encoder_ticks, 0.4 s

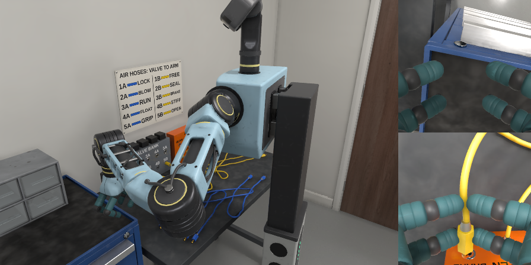R joints 3 79 -29 89 79 -66 -72, 367 -501 897, -3 2 -100, 23 97 1, 1, tips 19 -8 108, 19 9 108, -19 13 108, -19 -11 108. L joints -39 64 33 135 69 -97 -62, 303 370 1031, 0 0 -100, 0 100 0, 34, tips 19 25 110, 19 -25 109, -19 -25 109, -19 25 110. Torso joints 832. Base. Camera -224 859 1549, 44 -82 -37, -89 -46 -2
2079,2943,1722,3066,2944,1297,1234,1,19,-8,108,19,9,108,-19,13,108,-19,-11,108,1600,2777,2420,3582,2834,944,1343,34,19,25,110,19,-25,109,-19,-25,109,-19,25,110,832,0,0,2048

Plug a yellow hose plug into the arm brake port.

2168,2797,1697,2927,2841,1268,1151,0,19,3,99,19,-7,94,-19,-4,94,-19,4,95,1598,2776,2421,3583,2833,943,1343,35,19,26,110,19,-25,109,-19,-26,110,-19,26,110,832,0,0,2048
